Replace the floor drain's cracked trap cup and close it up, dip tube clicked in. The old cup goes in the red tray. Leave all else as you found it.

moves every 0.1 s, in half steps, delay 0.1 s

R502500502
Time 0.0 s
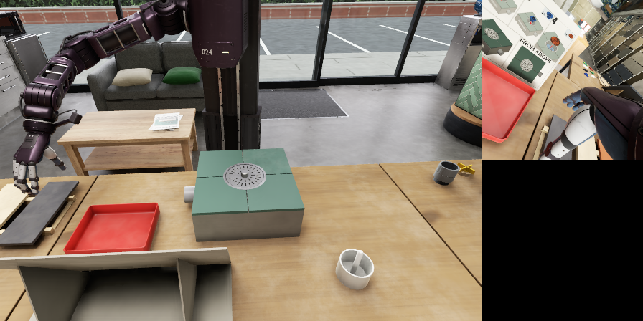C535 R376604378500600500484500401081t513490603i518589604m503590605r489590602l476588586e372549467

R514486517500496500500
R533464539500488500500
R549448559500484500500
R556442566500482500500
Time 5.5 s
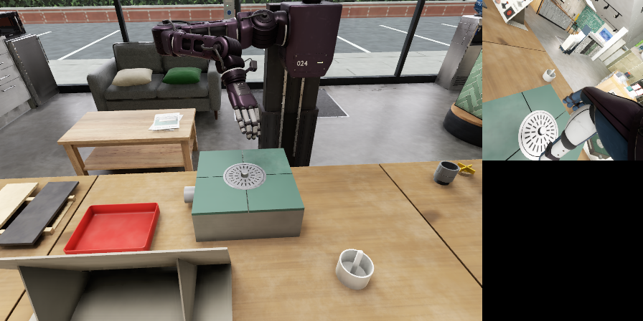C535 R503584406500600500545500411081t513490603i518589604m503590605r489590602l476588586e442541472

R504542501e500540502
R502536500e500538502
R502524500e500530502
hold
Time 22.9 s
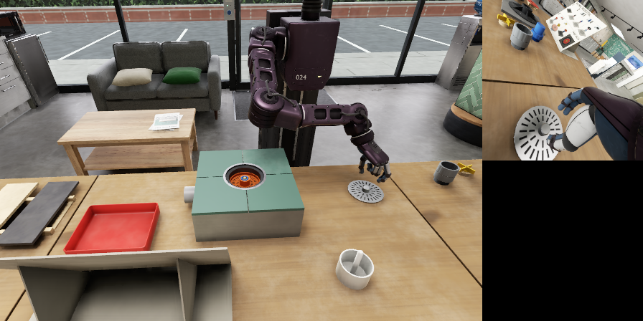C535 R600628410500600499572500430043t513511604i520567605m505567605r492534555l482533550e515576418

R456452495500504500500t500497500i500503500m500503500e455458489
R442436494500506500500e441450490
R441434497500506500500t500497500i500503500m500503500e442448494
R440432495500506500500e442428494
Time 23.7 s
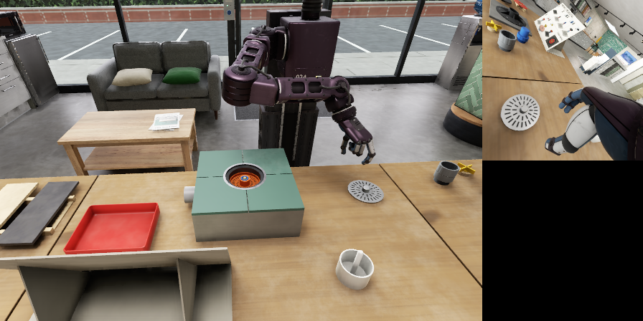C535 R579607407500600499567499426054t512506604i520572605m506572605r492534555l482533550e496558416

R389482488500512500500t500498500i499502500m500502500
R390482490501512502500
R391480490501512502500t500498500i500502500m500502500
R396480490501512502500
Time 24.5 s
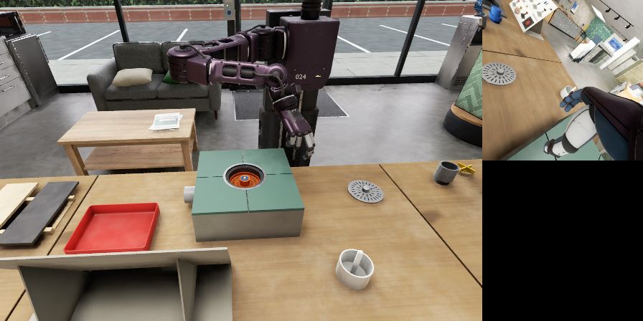C535 R533598402501600500553499415061t512502604i520576605m506576605r492534555l482533550e454551446

R412504493501508502500
R415508491501506502500
R413510490498506501500
R415510489498508501500
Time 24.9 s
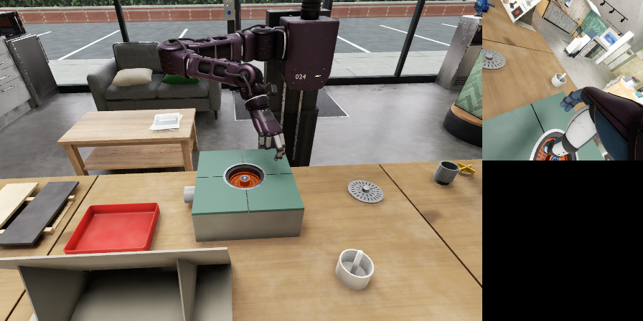C535 R514599400500600500549500413061t512502604i520576605m506576605r492534555l482533550e446550460

R421510489500508500500
R450508493
hold
hold
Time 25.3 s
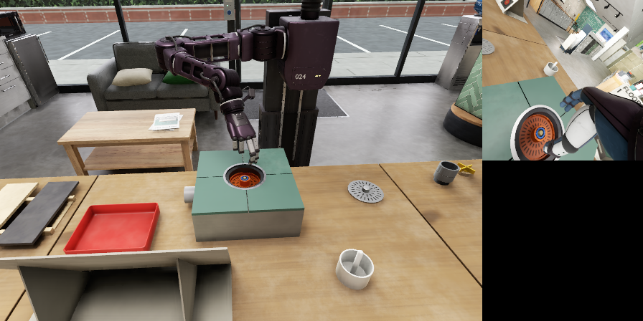C535 R501600398501600500545499411061t512502604i520576605m506576605r492534555l482533550e443550467

hold
hold
R502514499t500502500i500499500m500499500
R502528499t500507500i500496500m500497500r500500499l500500499
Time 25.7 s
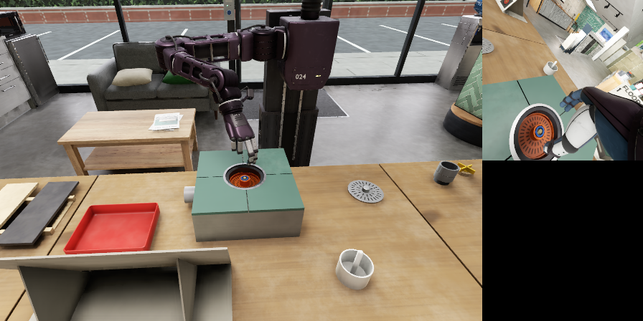C535 R501600398501600500545499411061t512502604i520576605m506576605r492534555l482533550e443550467

R503536501t500504500r500499500l501500500
R503536501t500508500i500495500m500496500r500500499
R501538502t500501500r500500501l500500501
R503536501t500507500i500496500m500497500r500500499l500500499
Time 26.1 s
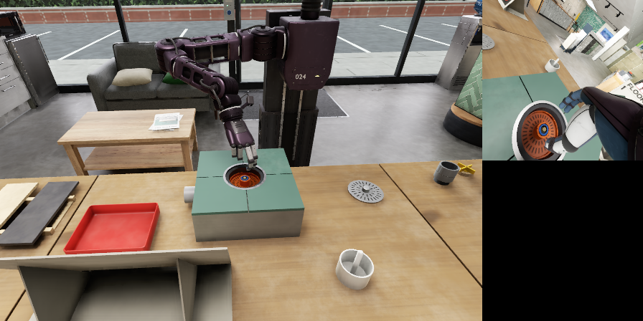C535 R501607398500600500545500411050t512509604i520572605m506572605r492534555l483533550e444552466

R503538503t500501500m500497500r500500501l500500501
R505534502t500508500i500496500m500496500r500500499l500500499
R503524501t500499500i500499500m500498500r500500501l500500501
Rt500498500
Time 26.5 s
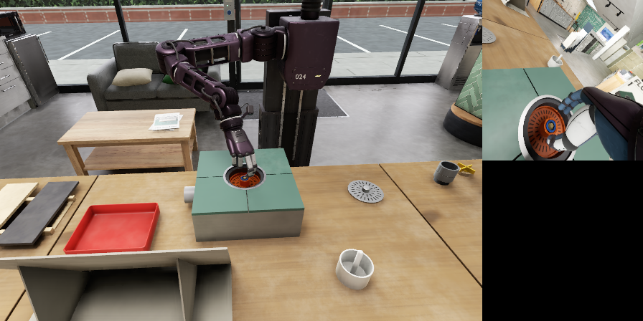C535 R501614399500600500545499411042t513514604i520568605m506568605r492534555l482533550e444553465

hold
Ri500501500
hold
R503506501
R503512501
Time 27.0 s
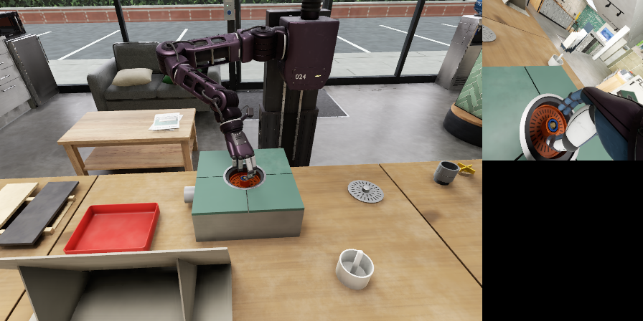C535 R501614398500600500545499411045t512510604i520568605m506568605r492534556l482533550e444553465

R504518500
R504520499
R502522499t500501500i500499500
R500522500e502496493
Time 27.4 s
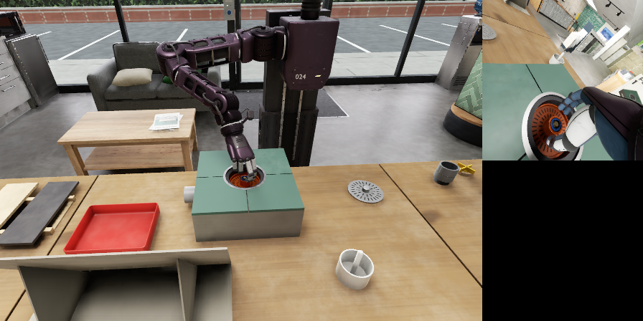C535 R501617398501600500545499411045t512510604i520568605m506568605r492534556l482533550e445555464

R501522502t500504500i500498500m500499500r500500499
R502518499t501509499i500496500m500496499r500500498l500500498
R503516501t500503500i500498500m500498500r500500499l500500499
Rt500498500i501500500r500500501
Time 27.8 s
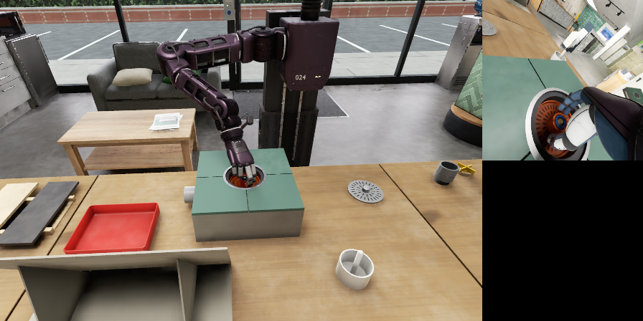C535 R501621398500600500545499411037t513516604i520565605m506566605r492534555l482533549e445554463

R503504501i500501500r500500501l500500501
hold
Rt500505500i500495500m500495500
Rt500505500
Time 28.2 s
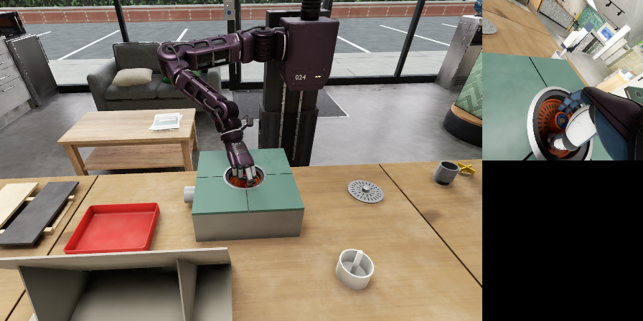C535 R501622398501600500545499411041t513513604i520566605m506566605r492534555l482533550e445555462

Rt500505500m500495500
Rt500504500i500495500m500495500
Rt500504500m500495500
Rt500504500i500496500m500498500
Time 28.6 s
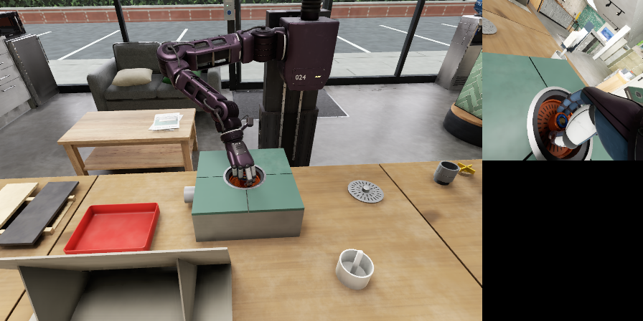C535 R501622398500600500545499411029t513519604i520559605m506560605r492534555l482533550e445555462

Rt500504500i500495500m500501500
Rt500501500i500499500m500499500
Rt500507498i499497499m500495498r500500499l501500499
Rt501512497i499495499m499492498r500500497l501500498
Rt501512497
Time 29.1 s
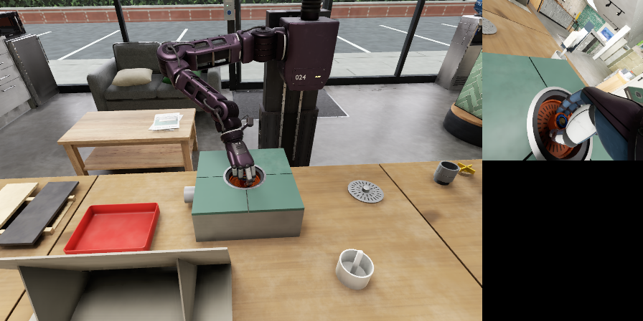C535 R501622398500600500545499411025t513521604i520557605m506559605r492534554l482533549e445555462

Rt501512497i499494498m500492498l501500498
Ri499494498r500500498l500500498
Rm500493498r500500498
Rr500500498l500500498
hold
R503496501r500500498l500501498
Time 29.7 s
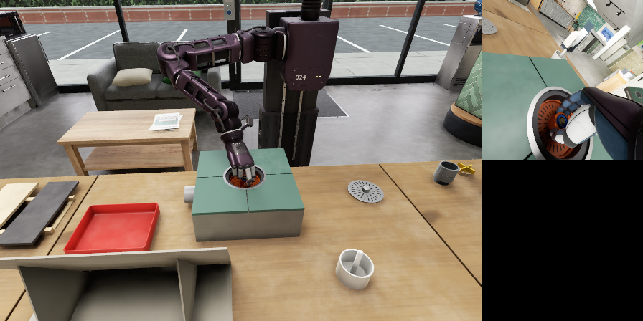C535 R501622398500600500545499411024t513521604i520557605m505558605r492534551l482533546e445555462

R501492502
R503488501
R503488501t500512497r500501498l500501498
R503488501
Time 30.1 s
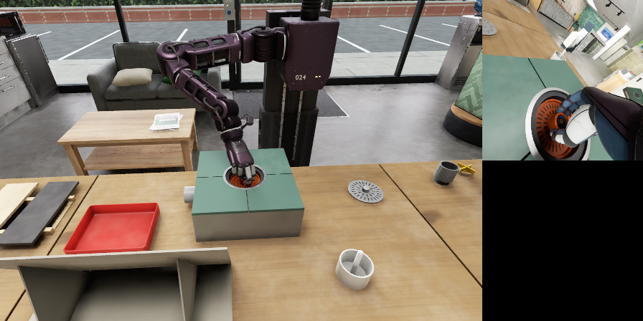C535 R501620398500600500545499411024t513521604i520557605m505559605r492534549l482534544e445554463

R503490501
R503488501
R503488503r499501499
R503488503
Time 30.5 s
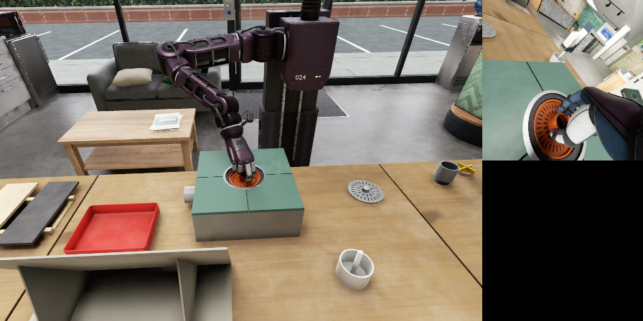C535 R501617398500600500545500411024t513521604i520557605m505559605r492534548l482535543e445553464

R501490502
R501490502
R501488502
R502482499
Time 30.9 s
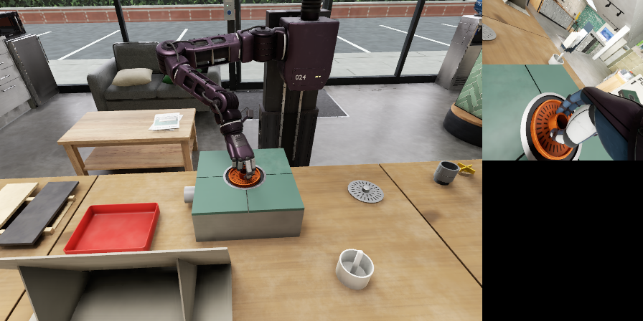C535 R501615399501600500545499411024t512521604i520557605m505559605r491535547l482535543e444553465

R502476499
R502472499
R503472501
R504472500
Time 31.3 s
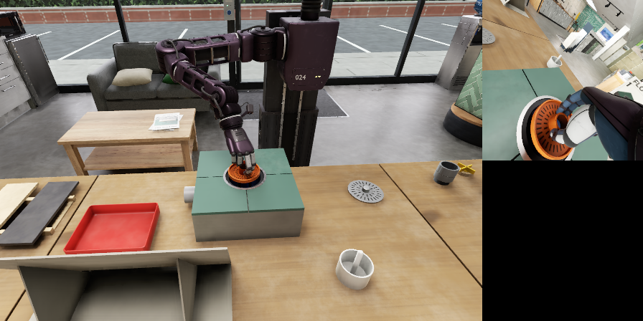C535 R501610398500600499545499411024t512521604i520557605m505559605r491535547l482535543e444552466

R504474500
R502482499
hold
hold
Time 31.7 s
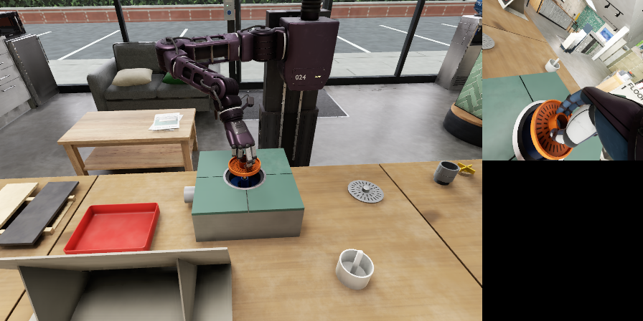C535 R501605398500600500545499411024t512521604i520557605m505559605r491535547l482535543e444551466

hold
R530500495501498502500
R558498489501494502500
R574496487500492500500
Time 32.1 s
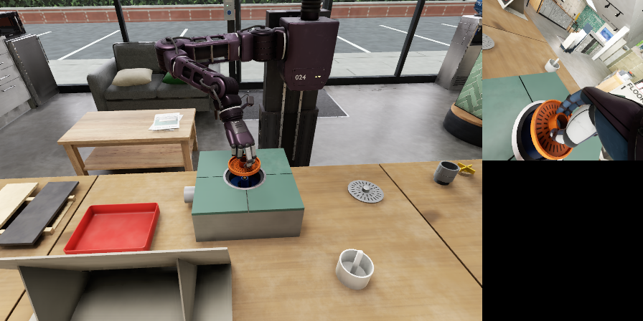C535 R504605398500600500546500411024t512521604i520557605m505559605r491535547l482535543e445551461

R572496488500494500500
R571496490500494500500
R572498492500494500500
R579502488497492499500e539498438
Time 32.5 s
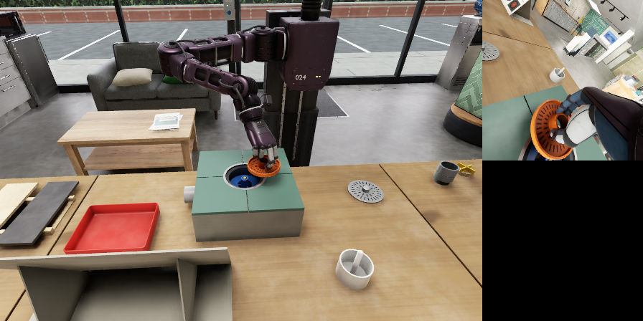C535 R518604395500600500550500413024t512521604i520557605m505559605r491535547l482535543e451552450

R587508482498490501500
R594508477500490500500
R596510477500490500500
R596510477499490498500
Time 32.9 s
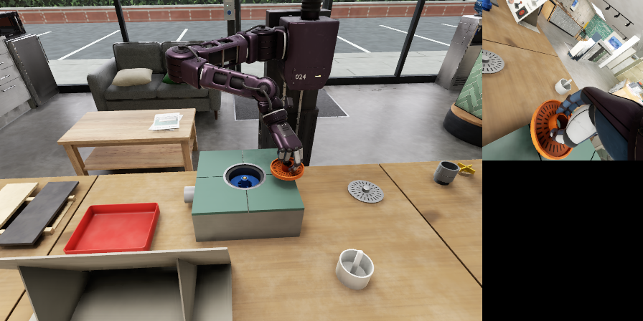C535 R535605392500600500555500417024t512521604i520557605m505559605r491535547l482535543e462553436

R597510479499490498500m500492497r500501500
R597506479500490500500t501514497i499493499m500491497e574502442
R597506479498490501500t502516495i499492498m500490496e578498447
R594506482498490501500t502517495e577498454
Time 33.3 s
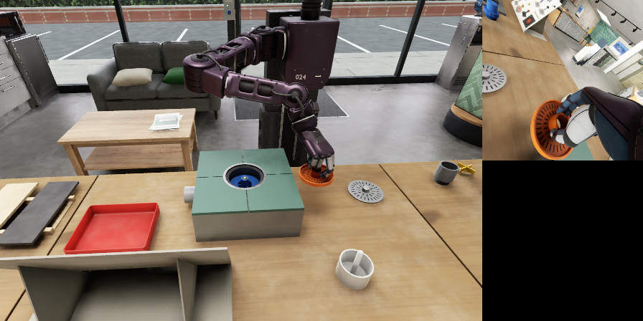C535 R554606387500600500561500421024t512521604i520556605m505558605r491536547l482535543e478554424

R592506485499490498500e577502460
R592508485499490498500e577502465
R592506483497490499500t501516496i499494498m499492497e581504470
R580518485498492501500t501517495i499493498m499491497
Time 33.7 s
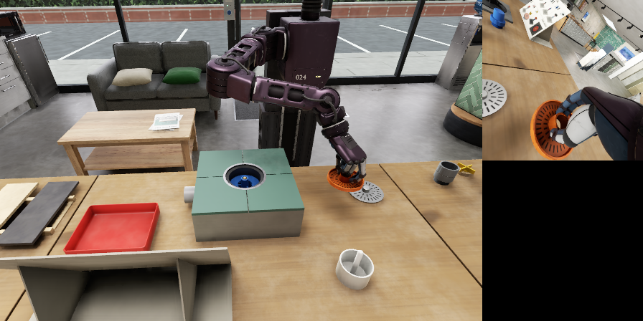C535 R572608383500600500566500425023t513521604i520556605m506558605r491536547l482535543e494555417

R567530490500494500500
R559540491500496500500
R556540490497496499500
R558540489
